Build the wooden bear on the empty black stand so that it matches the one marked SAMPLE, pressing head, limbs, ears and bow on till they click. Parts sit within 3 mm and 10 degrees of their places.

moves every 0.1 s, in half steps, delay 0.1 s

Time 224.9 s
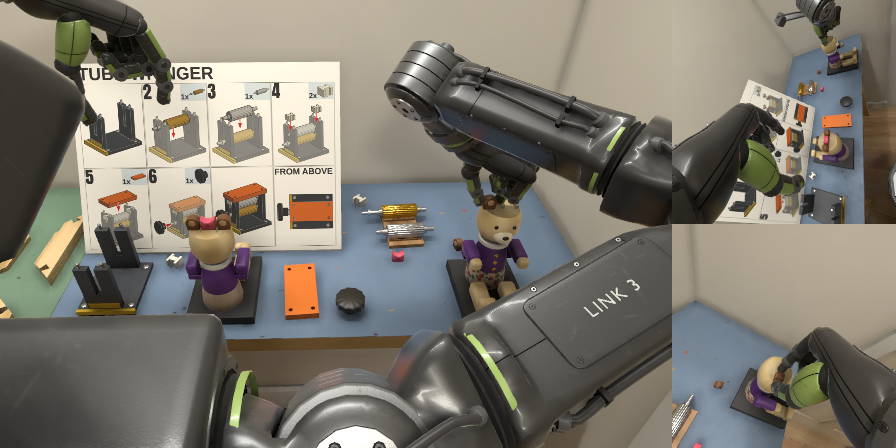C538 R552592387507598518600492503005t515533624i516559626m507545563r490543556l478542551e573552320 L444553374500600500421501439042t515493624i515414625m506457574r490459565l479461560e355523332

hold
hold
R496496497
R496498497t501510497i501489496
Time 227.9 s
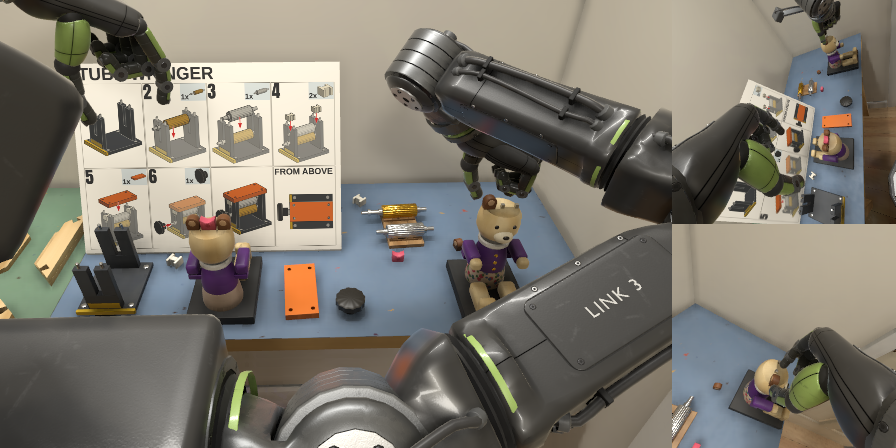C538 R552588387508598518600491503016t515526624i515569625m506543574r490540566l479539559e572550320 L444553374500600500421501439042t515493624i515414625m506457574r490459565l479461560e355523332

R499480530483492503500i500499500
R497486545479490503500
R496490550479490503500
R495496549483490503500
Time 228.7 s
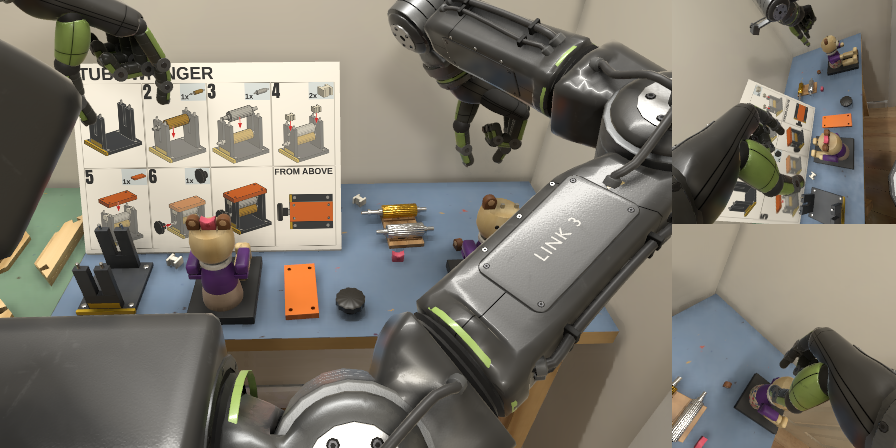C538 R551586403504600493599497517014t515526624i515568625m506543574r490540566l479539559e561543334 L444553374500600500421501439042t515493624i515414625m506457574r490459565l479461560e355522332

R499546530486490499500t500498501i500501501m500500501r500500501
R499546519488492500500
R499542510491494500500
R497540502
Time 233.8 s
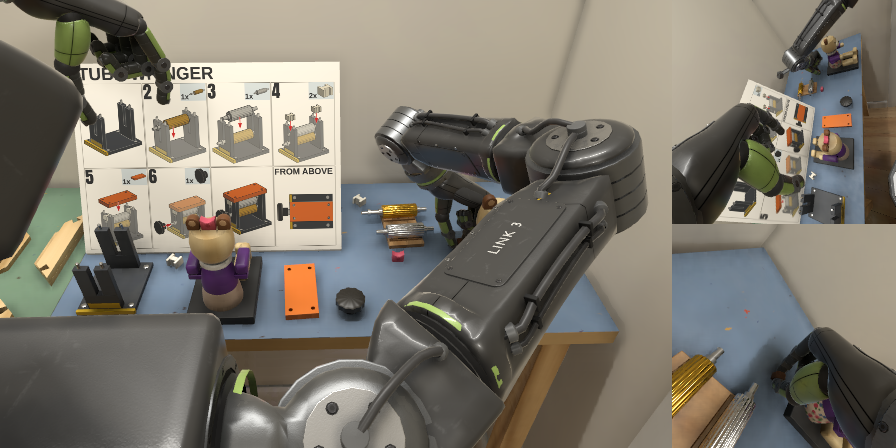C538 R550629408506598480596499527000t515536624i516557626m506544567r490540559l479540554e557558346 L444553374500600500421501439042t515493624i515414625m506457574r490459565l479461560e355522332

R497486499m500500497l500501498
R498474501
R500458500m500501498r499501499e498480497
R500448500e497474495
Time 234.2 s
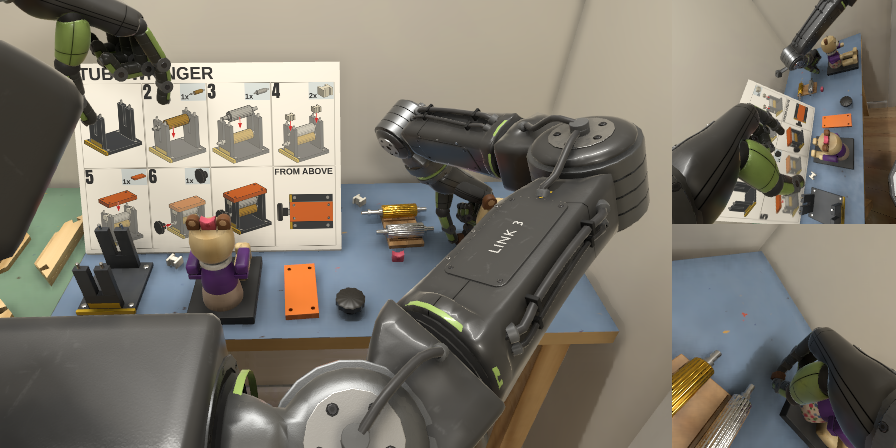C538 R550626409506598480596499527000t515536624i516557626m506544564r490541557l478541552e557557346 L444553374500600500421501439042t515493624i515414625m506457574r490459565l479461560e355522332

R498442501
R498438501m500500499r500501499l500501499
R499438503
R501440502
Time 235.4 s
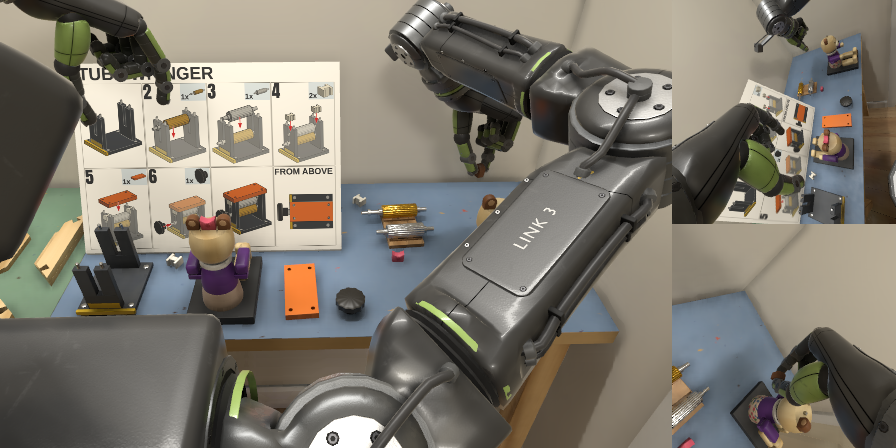C538 R552592408509598481591499542000t515536624i516557626m507545563r490542556l478542551e558544338 L444553374500600500421501439042t515493624i515414625m506457574r490459565l479461560e355523332

R507464480500476500500
R507472480500478500500
R505482481500476500500
R505490481500476500500
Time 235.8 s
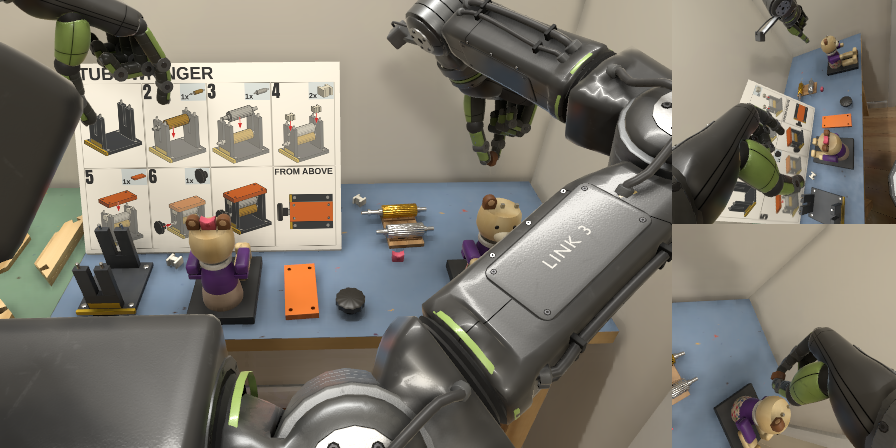C538 R554585404512598483582500558000t515536624i516557626m507545563r490542556l478542551e564543331 L444553374500600500421501439042t515493624i515414625m506457574r490459565l479461560e355522332

R506492483500478500500
R505492484500478500500
R505492484500476500500
R506494485500476500500
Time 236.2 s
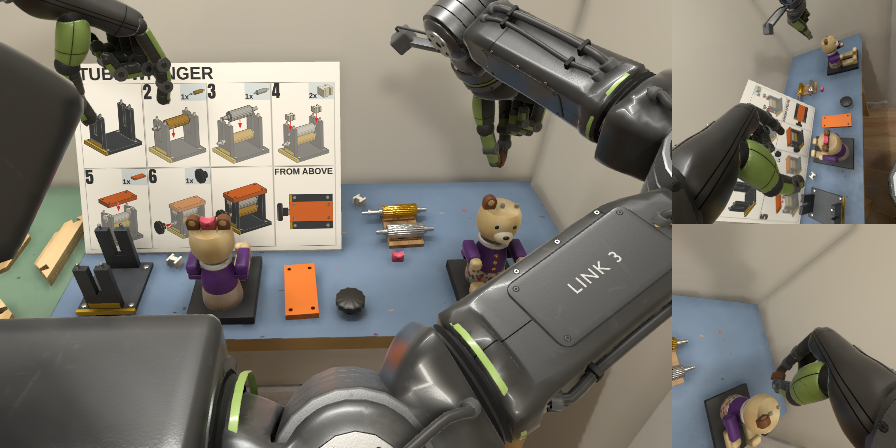C538 R556584401515598486570500571000t515536624i516557626m507545563r490542556l478542551e569546325 L444553374500600500421501439042t515493624i515414625m506457574r490459565l479461560e355523332

R506494485501476502500
R505496484500476500500e517512470
R502496483500478500500
R502494483500478500500
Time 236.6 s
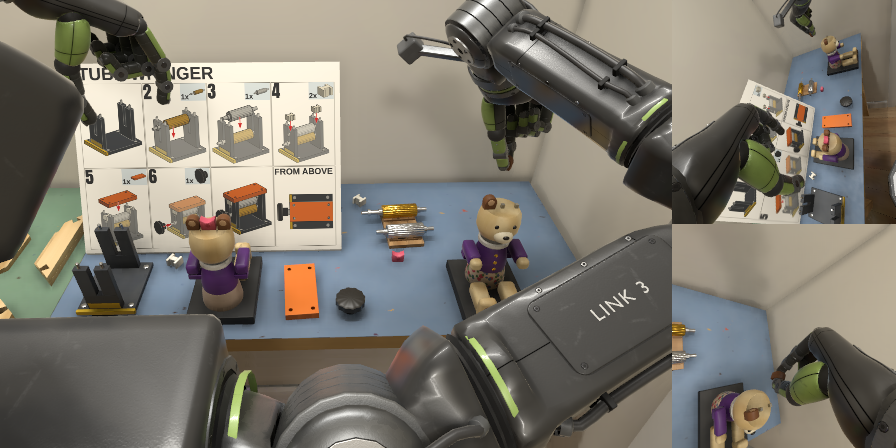C538 R558583398517598489556500583000t515536624i516557626m507545563r490542556l478542551e573549318 L444553374500600500421501439042t515493624i515414625m506457574r490459565l479461560e355523332

R504496482500476500500
R505496484500476500500
R503496485500478500500
R500496484500478500500
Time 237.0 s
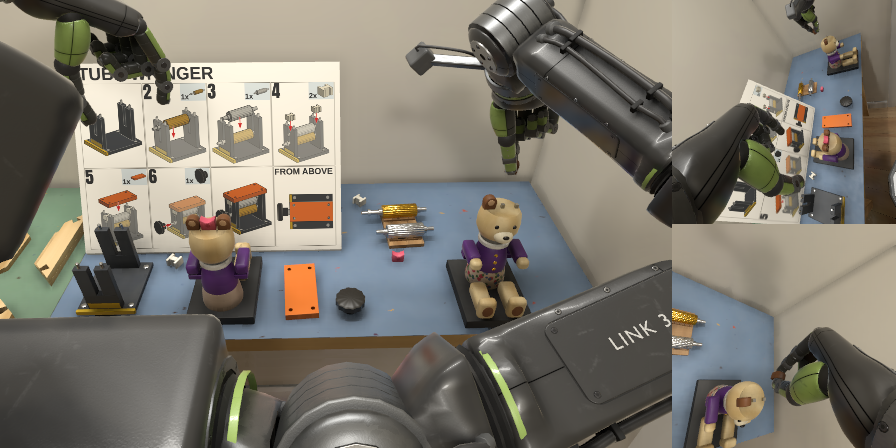C538 R559583395519598492540500591000t515536624i516557626m507545563r490542556l478542551e576554313 L444553374500600500421501439042t515493624i515414625m506457574r490459565l479461560e355523332

R500496484500476500500
R502496483500476500500
R502496483500476500500
R503496485501478502500t503514495r500501500
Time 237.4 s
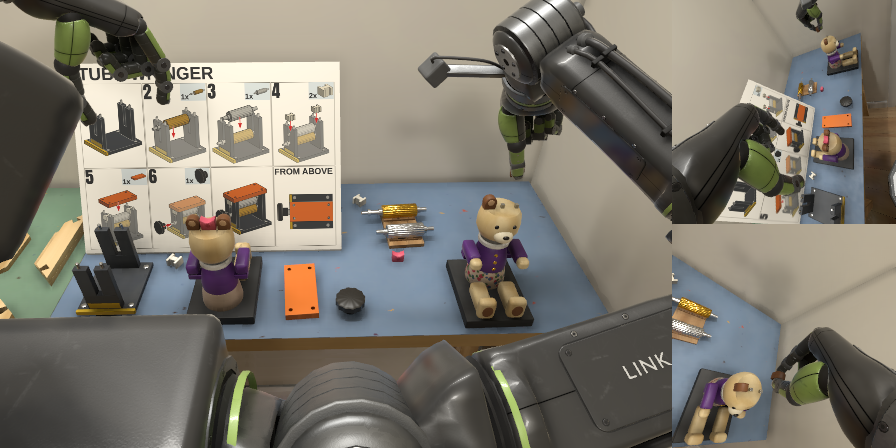C538 R560583392520598495524500597000t515536624i516557626m507545563r490542556l478542551e579559308 L444553374500600500421501439042t515493624i515414625m506457574r490459565l479461560e355523332

R501498486500478500500
R498502485500476500500
R497512486500478500500
R498520488502480499500
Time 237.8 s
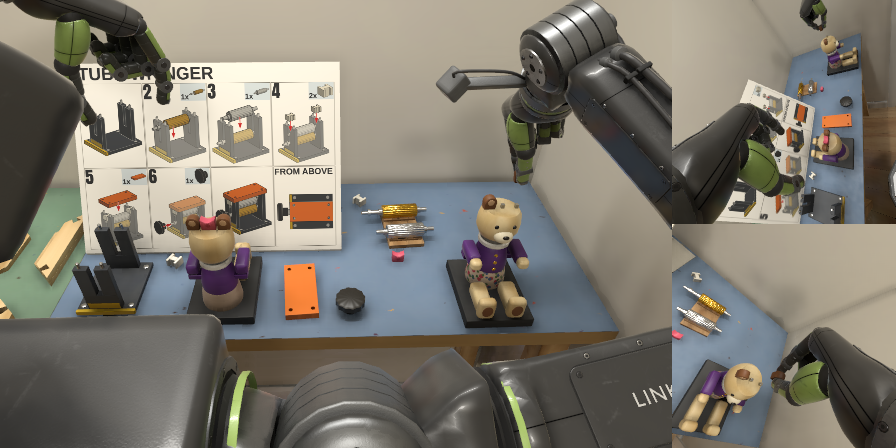C538 R560583389520598499506500600000t516536624i516557626m507545563r490543556l478542551e580564303 L444553374500600500421501439042t515493624i515414625m506457574r490459565l479461560e355523332

R499520489502486499500
R499516494500490500500
hold
hold
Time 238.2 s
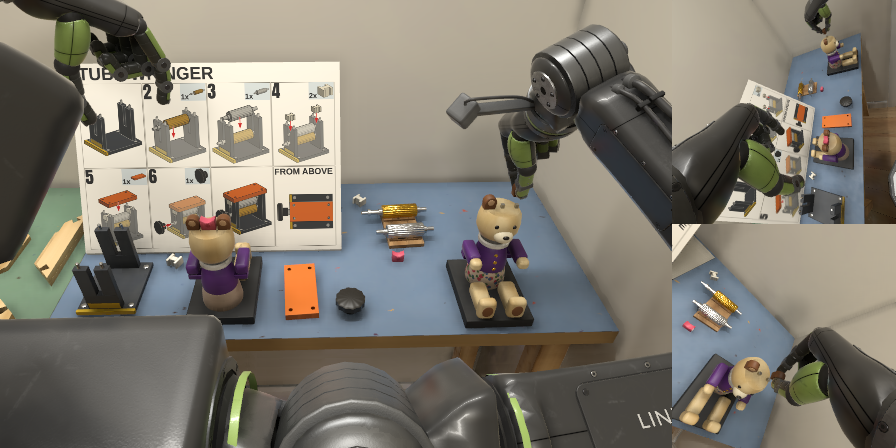C538 R560588388521598501496499600000t516536624i516557626m507545563r490543556l478542551e581568300 L444553374500600500421501439042t515493624i515414625m506457574r490459565l479461560e355523332

hold
R498500497502500499500
R498502497504500500500
R500502496506498499500
R500502496506498499500
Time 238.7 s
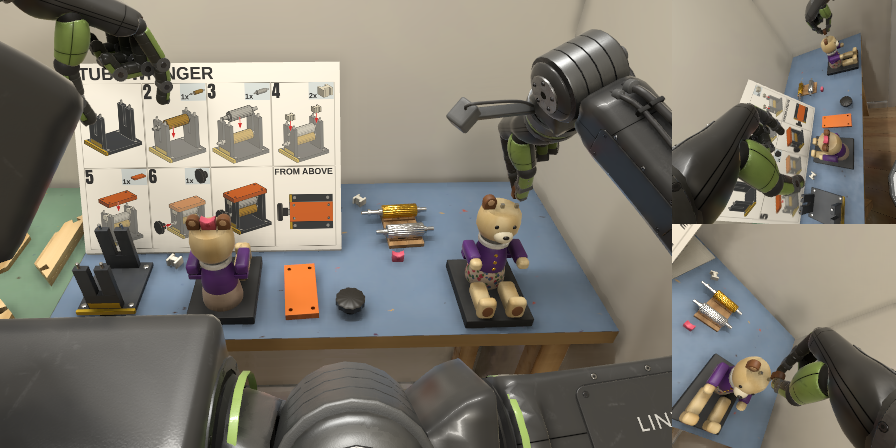C538 R560588388521598503496498600000t516536624i516557626m507545563r490543556l478542551e582569299 L444553374500600500421501439042t515493624i515414625m506457574r490459565l479461560e355523332

R499502494507500501500
R497502495507500501500
R498502497506498499500
hold
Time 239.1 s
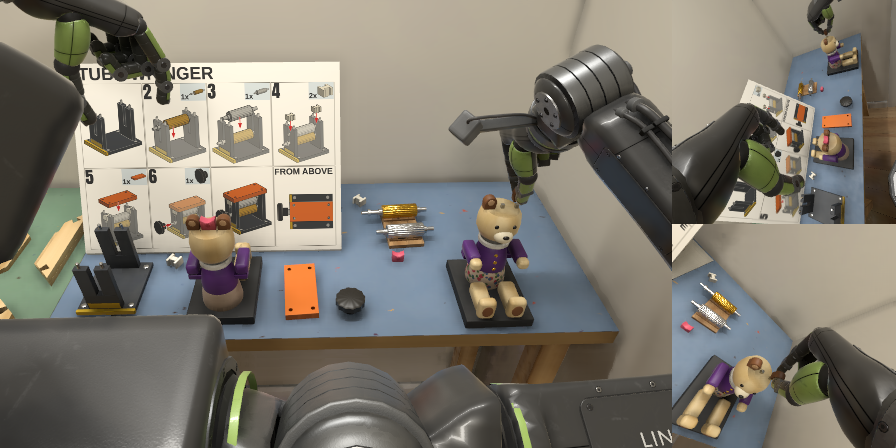C538 R560589387521598508495493600000t516536624i516557626m507545563r490543556l478542551e582573296 L444553374500600500421501439042t515493624i515414625m506457574r490459565l479461560e355523332

hold
R497498499
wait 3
R497500499
R498502501
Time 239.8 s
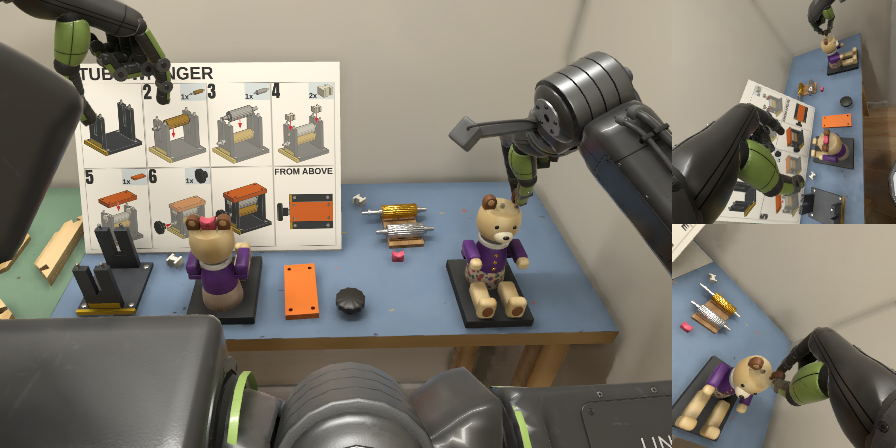C538 R560590387521597509495492599000t516536624i516557626m507545563r490543556l478542551e582573295 L444553374500600500421501439042t515493624i515414625m506457574r490459565l479461560e355523332

hold
R499500498
R498500497
hold
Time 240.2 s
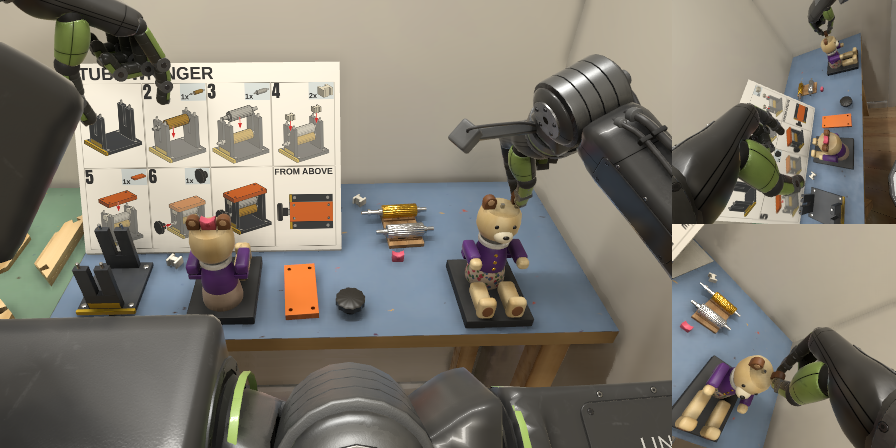C538 R560590387521597509495492599000t516536624i516557626m507545563r490543556l478542551e582574295 L444553374500600500421501439042t515493624i515414625m506457574r490459565l479461560e355523332

R497500499
hold
R498500501
R498500501
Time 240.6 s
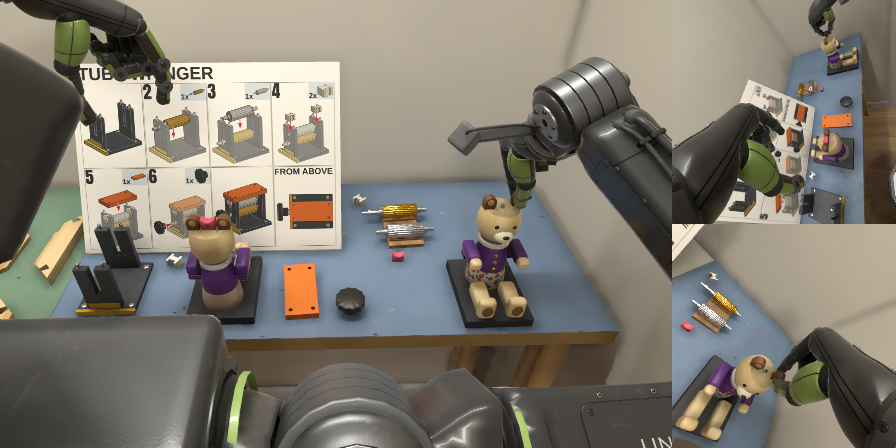C538 R560591387521597509495492599000t516536624i516557626m507545563r490543556l478542551e582574295 L444553374500600500421501439042t515493624i515414625m506457574r490459565l479461560e355523332

R499502498
hold
R496502497
R497502499
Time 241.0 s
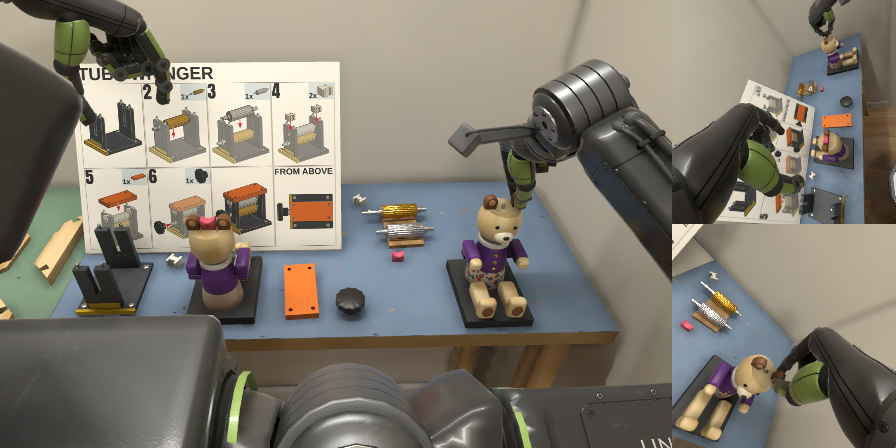C538 R560591387521597510495491599000t516536624i516557626m507545563r490543556l478542551e582574295 L444553374500600500421501439042t515493624i515414625m506457574r490459565l479461560e355523332

R497502499t501514496i503484494
R497504499
hold
R497498499500500500500
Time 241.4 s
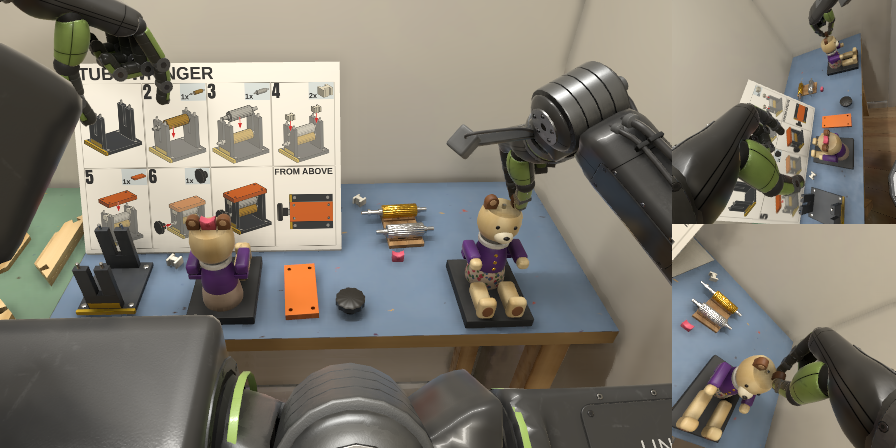C538 R560592387521597510495491599000t515536624i517556626m507545563r490543556l478542551e582574295 L444553374500600500421501439042t515493624i515414625m506457574r490459565l479461560e355523332

hold
hold
hold
hold
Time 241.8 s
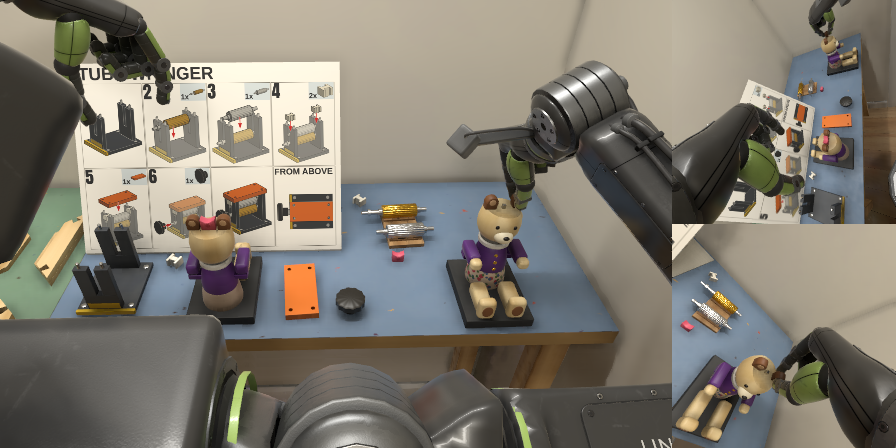C538 R560592387521597510495491599000t514536625i517556626m507545563r490543556l478542551e582574295 L444553374500600500421501439042t515493624i515414625m506457574r490459565l479461560e355523332

Rt504514495i502485494
hold
R500498500500500504500
R502496499500500509500
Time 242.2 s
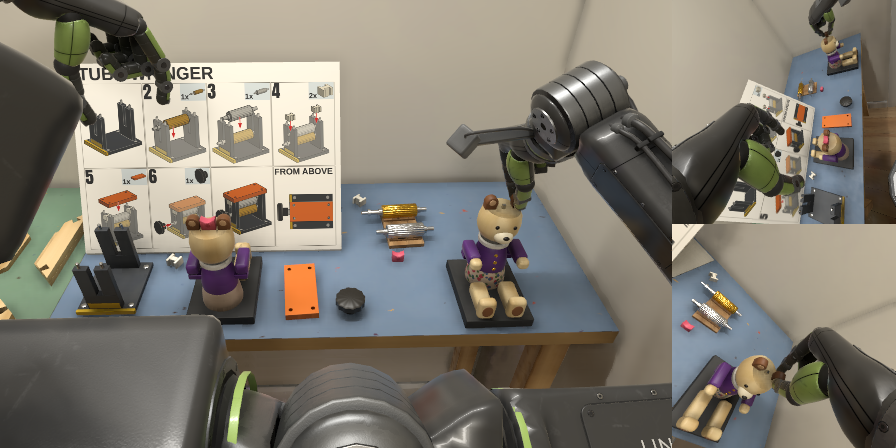C538 R560592387521597510495491599000t515536624i516556626m507545563r490543556l478542551e582574295 L444553374500600500421501439042t515493624i515414625m506457574r490459565l479461560e355523332

R502496499499500510500
R502496499499500510500
R502496499500500509500
R500496500500500509500
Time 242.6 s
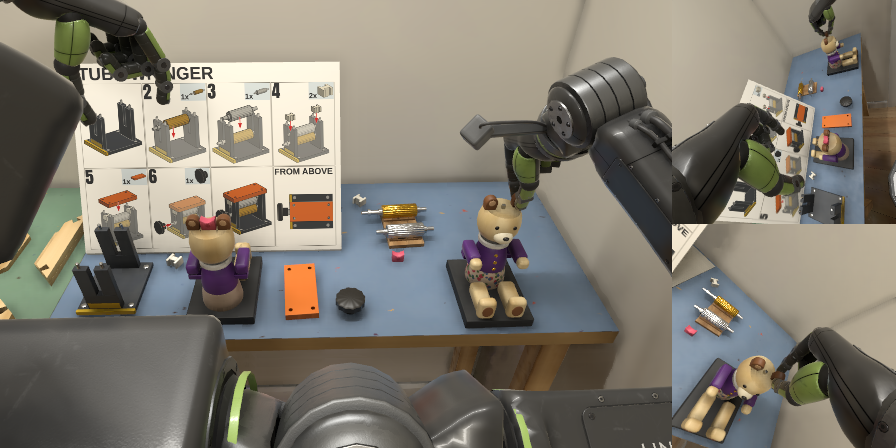C538 R561591387513599509495492600000t516535624i516556626m507545563r490543556l478542551e582575294 L444553374500600500421501439042t515493624i515414625m506457574r490459565l479461560e355523332

R500498500499500507500
hold
hold
R497498499
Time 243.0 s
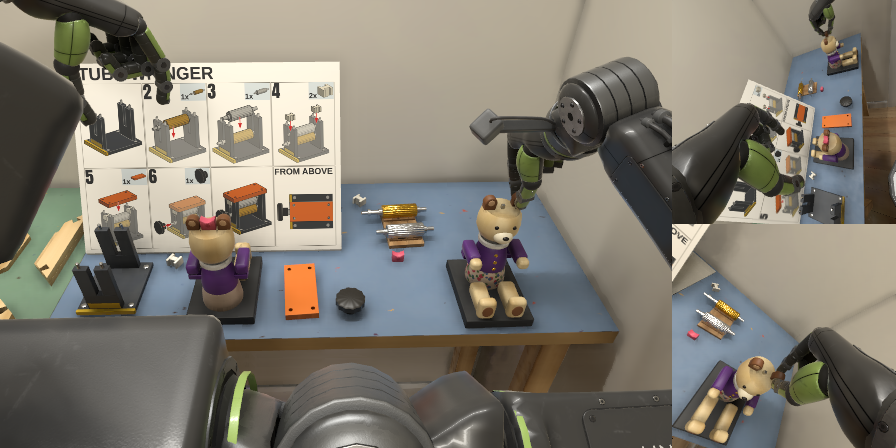C538 R561591387509599509496492600000t516535625i516556626m507545563r490543556l478542551e582575294 L444553374500600500421501439042t515493624i515414625m506457574r490459565l479461560e355523332

hold
hold
R497500499
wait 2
R497498499501500497500
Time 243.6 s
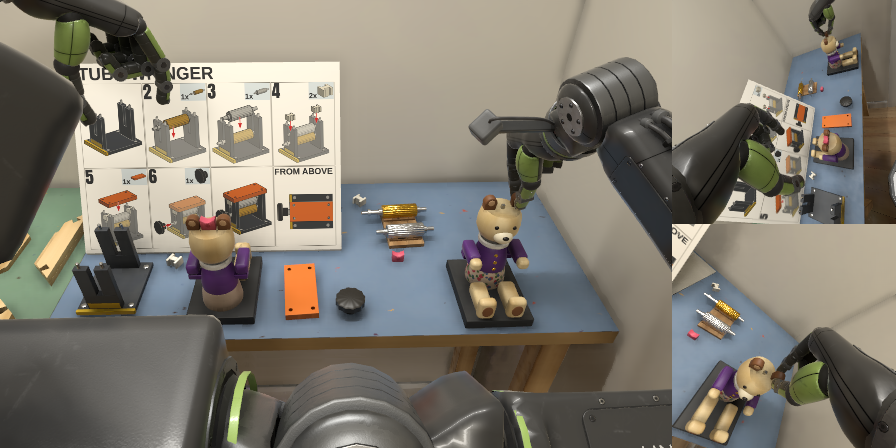C538 R561591387510599509496492600000t516535624i516556626m507545563r490543556l478542551e582575294 L444553374500600500421501439042t515493624i515414625m506457574r490459565l479461560e355523332

R497496499501500493500
R496494500501500493500
R496494500501500493500
R496494500501500493500
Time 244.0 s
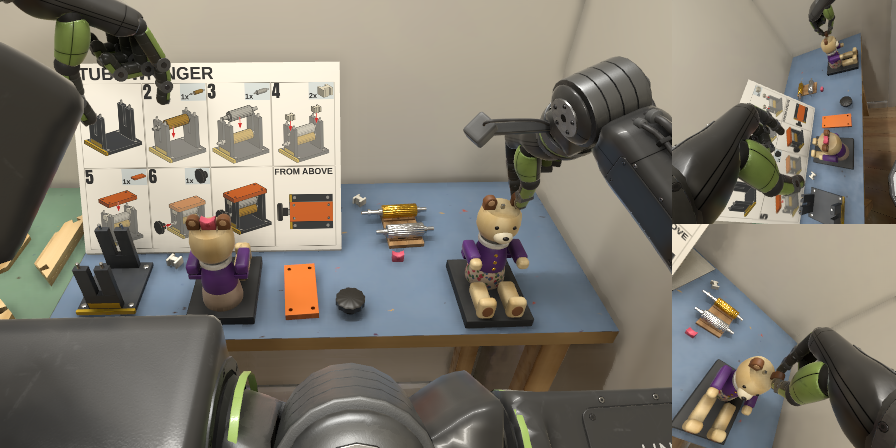C538 R561591387513599509495491600000t516535625i516556626m507545563r490543556l478542551e582575294 L444553374500600500421501439042t515493624i515414625m506457574r490459565l479461560e355523332

R497494499501500493500
R498496501
hold
hold
